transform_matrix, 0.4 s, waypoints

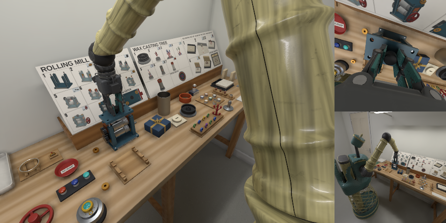R 731 -81 184, -1 -1 -100, 33 -94 0, 28. Base. Head -26 35. Camera 130 -39 568, 73 -35 -58, -44 -90 0
matrix: 0.944 0.330 -0.014 0.731 0.330 -0.944 -0.007 -0.081 -0.016 0.002 -1.000 0.184; gripper: 0.028
base: 0.000 0.000 0.000
head: -0.451 0.618

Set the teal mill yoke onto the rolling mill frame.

matrix: 0.944 0.330 -0.013 0.731 0.330 -0.944 -0.007 -0.080 -0.015 0.002 -1.000 0.184; gripper: 0.014
head: -0.449 0.618
